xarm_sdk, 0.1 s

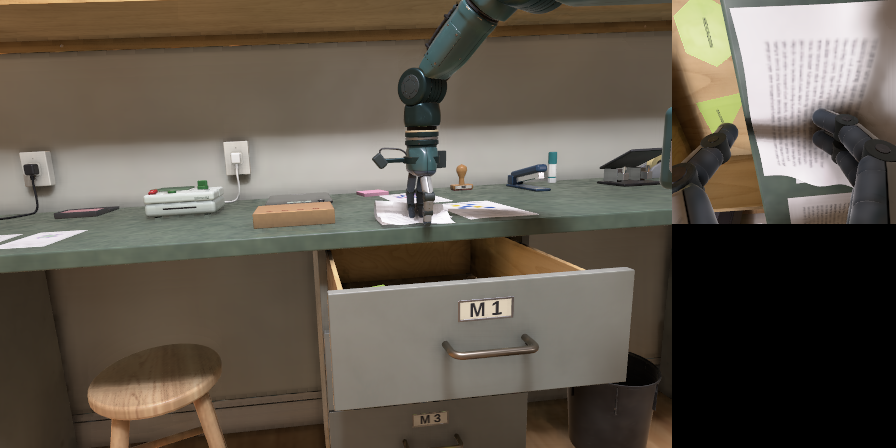R 532 312 203, 3 2 -100, 100 -2 3, 56, tips 0 -42 122, 10 27 123, -10 28 123. Camera -228 532 336, 98 -8 -18, -9 -99 -5
arm.set_servo_cartesian([531.6, 312.3, 202.7, 178.4, -1.1, 88.9])
arm.set_gripper_position(449)
arm.move_thumb(0.0, -42.4, 122.2)
arm.move_index(9.7, 27.5, 122.7)
arm.move_middle(-9.7, 28.3, 122.9)

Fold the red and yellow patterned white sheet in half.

arm.set_servo_cartesian([531.2, 312.9, 198.6, 178.7, -1.2, 88.8])
arm.move_thumb(0.0, -42.1, 122.7)
arm.move_index(9.7, 27.5, 122.8)
arm.move_middle(-9.7, 28.6, 122.7)
